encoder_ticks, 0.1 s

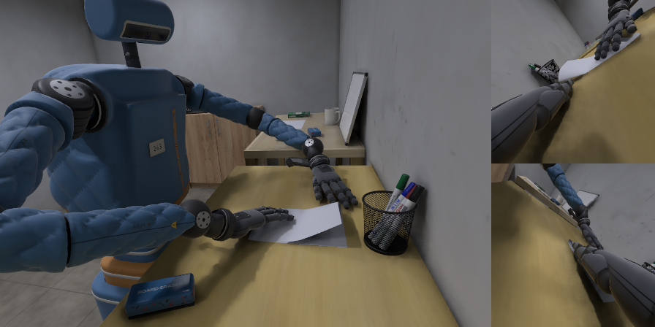R joints 60 64 -83 120 44 -18 16, 467 -159 708, 19 26 -95, 55 77 32, 28, tips 59 103 74, 33 142 96, 6 154 100, -22 144 97. L joints 73 27 -82 68 118 -30 -60, 638 38 706, 13 -34 -93, -34 87 -36, 28, tips 58 -103 74, 33 -143 97, 6 -153 101, -22 -145 97. Torso joints 231. Camera 615 -683 1100, -27 91 -32, 96 26 -9
2727,2777,1099,3411,2550,1845,2228,28,59,103,74,33,142,96,6,154,100,-22,144,97,2878,2357,1117,2826,3386,1704,1367,28,58,-103,74,33,-143,97,6,-153,101,-22,-145,97,231

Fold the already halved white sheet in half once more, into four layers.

2734,2774,1091,3408,2559,1833,2224,26,58,104,74,33,141,98,6,149,105,-22,143,98,2880,2359,1114,2831,3383,1709,1373,28,58,-103,74,33,-142,97,6,-153,102,-22,-145,97,230
